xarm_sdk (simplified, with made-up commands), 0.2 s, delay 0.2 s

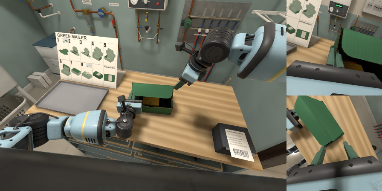R 521 -112 1072, 31 24 -92, 89 -41 20, 59. L 535 102 960, 99 1 -12, 1 -100 3, 2. Base. Head 6 49. Camera 123 7 1415, 66 7 -75, 10 -100 0
right.set_servo_cartesian([520.7, -111.7, 1072.3, 167.9, -19.7, 69.6])
right.set_gripper_position(455)
left.set_servo_cartesian([534.7, 101.6, 959.6, 165.9, -82.9, 14.5])
left.set_gripper_position(18)
base.move(0.0, 0.0, 0.0)
head.move(5.7, 48.6)

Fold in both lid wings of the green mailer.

right.set_servo_cartesian([525.9, -54.5, 1070.7, 181.3, -1.5, 86.4])
left.set_servo_cartesian([535.5, 102.6, 958.4, 164.6, -82.6, 15.9])
left.set_gripper_position(0)
base.move(0.0, 0.1, 0.0)
